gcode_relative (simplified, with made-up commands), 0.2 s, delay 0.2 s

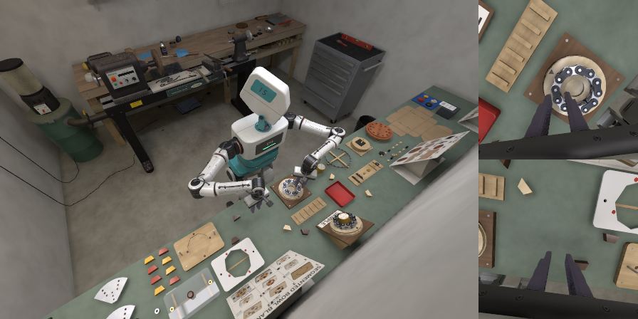R 388 -267 1010, 0 0 -100, 1 -100 0, 30. L 389 88 944, -1 0 -100, -72 -69 0, 28. Base. Camera 757 -598 2095, -52 32 -79, 54 84 -1

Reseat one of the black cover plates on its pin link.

T2 G91 G1 X0.5 Y0.3 Z-0.1
